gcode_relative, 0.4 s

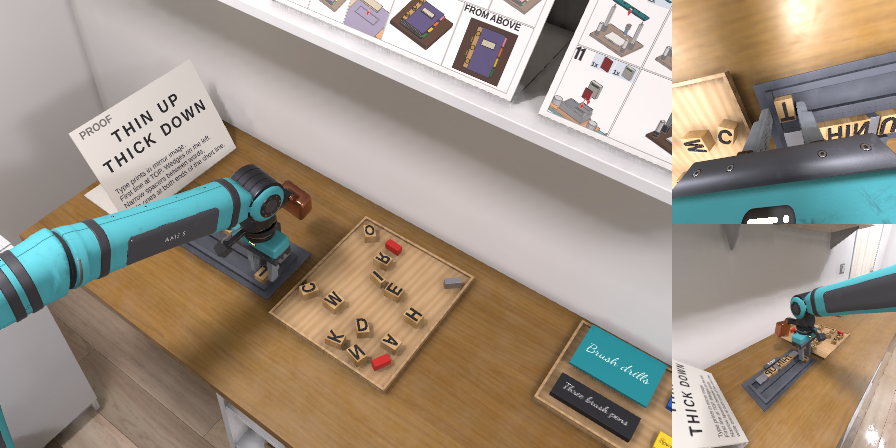R 668 -150 39, 0 0 -100, 8 100 0, 35. Base. Camera 13 -716 1137, 57 34 -75, 52 -85 1

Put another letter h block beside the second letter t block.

G91 G1 X10.2 Y-48.8 Z29.9 A0.1 B0.1 C-0.5 S44.3
